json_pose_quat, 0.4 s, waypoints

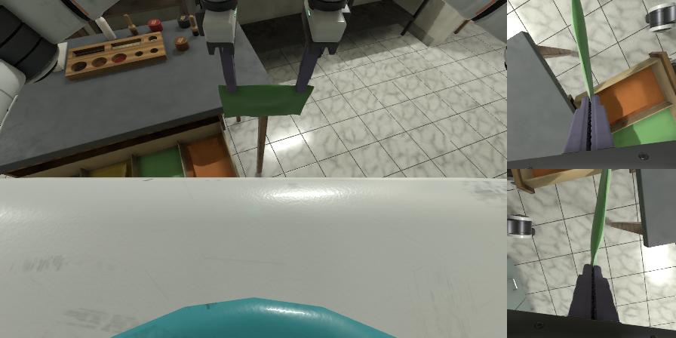R 508 -124 942, 0 0 -100, 100 0 0, 3. L 508 57 941, 0 0 -100, -100 0 0, 2. Base. Head 0 66. Camera 130 -1 1255, 41 0 -91, 0 -100 0
{"right": {"position": [0.508, -0.124, 0.942], "rotation": [0.001, 0.707, 0.707, 0.000], "gripper": 0.003}, "left": {"position": [0.508, 0.057, 0.941], "rotation": [0.001, 0.706, -0.709, -0.001], "gripper": 0.002}, "base": [0.000, 0.000, 0.000], "head": [0.001, 1.151]}

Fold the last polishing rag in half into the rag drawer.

{"right": {"rotation": [0.001, 0.707, 0.707, -0.001], "gripper": 0.005}, "left": {"position": [0.507, 0.057, 0.942], "rotation": [0.000, 0.706, -0.709, 0.001]}, "base": [-0.108, 0.013, -0.219]}
